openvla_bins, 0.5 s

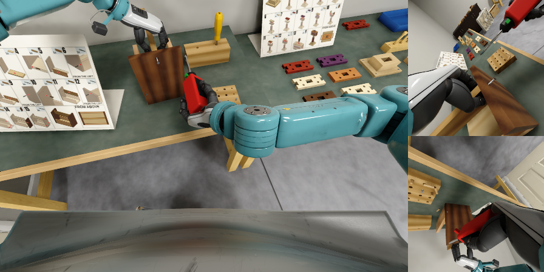R -21 -112 452, -24 -83 50, -64 53 56, 35, tips 16 22 124, 22 72 125, 5 73 125. L -154 -268 564, -3 39 92, -96 26 -14, 11, tips 15 -31 124, 21 -58 125, 4 -58 125. Base. Head 0 62. Camera 1365, 0 -47 -88

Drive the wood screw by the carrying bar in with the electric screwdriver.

96 144 134 142 133 98 55 128 128 128 128 128 128 128 128 128 128 128 128 128 128 128 0 128 128 128 128 128 128 128 128 128 128 128 128 128 128
